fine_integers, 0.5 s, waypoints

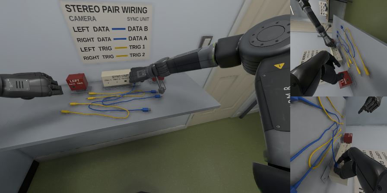R 657 -97 56, 74 8 -67, -7 100 4, 2, tips 16 35 124, 16 59 125, 7 45 62, -10 44 56, -22 42 51. L 511 235 134, 71 0 -70, -1 100 -1, 10, tips 15 -29 124, 15 -65 125, 6 -44 74, -10 -40 66, -22 -39 60. Base. Camera 126 -21 396, 73 -20 -65, -24 -97 3
65707,-9737,5588,-562,23021,856,194,1621,3493,12414,1648,5902,12543,657,4472,6244,-992,4356,5562,-2192,4187,5052,51137,23504,13388,-106,23517,-41,1047,1487,-2865,12442,1544,-6468,12532,639,-4357,7447,-1012,-4017,6593,-2162,-3905,5965,0,0,0

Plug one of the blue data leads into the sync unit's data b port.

65554,-9729,5543,-525,22961,805,0,1883,6858,10818,2211,2608,10838,652,4480,6333,-1002,4376,5529,-2155,4188,5056,51240,23511,13349,-108,23527,-46,1078,1481,-2855,12444,1467,-6530,12584,634,-4347,7446,-1007,-4023,6628,-2137,-3906,5969,21,-12,-1
